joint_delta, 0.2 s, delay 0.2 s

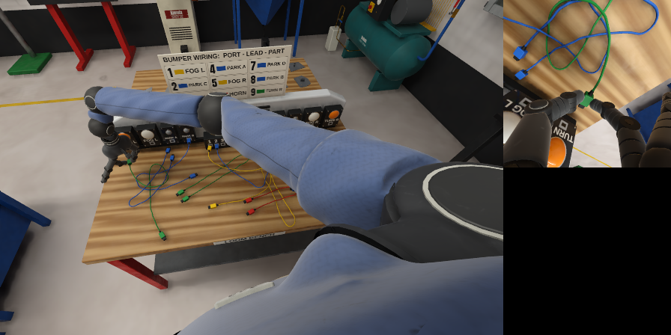R joints 68 2 -75 51 -75 -34 22, 953 118 959, 22 1 -98, -31 95 -6, 65, tips 0 -16 177, 15 126 155, -15 16 179. Torso joints 945. Base. Head -30 53. Camera 124 -41 1752, 52 -31 -80, -51 -86 0

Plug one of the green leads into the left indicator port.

R520434508319548505507485t500508497i500500500m500487495 B500500500
